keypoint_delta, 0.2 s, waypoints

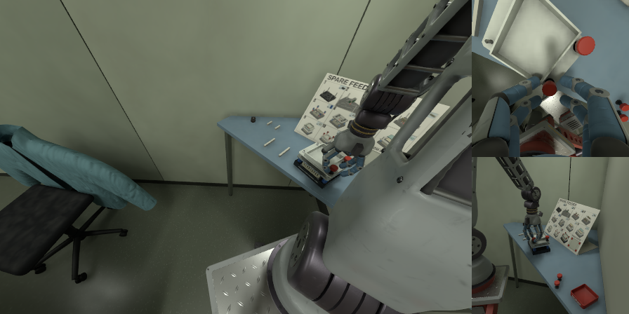R 338 410 342, 0 100 0, 94 0 -34, 30, tips 18 -23 146, 18 23 147, -18 24 147, -18 -23 147. Base. Camera 527, 0 73 69, 100 0 0

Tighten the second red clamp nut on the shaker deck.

R502501497493500476507500524t500500501i500501500m500500500r500500500 B500500500
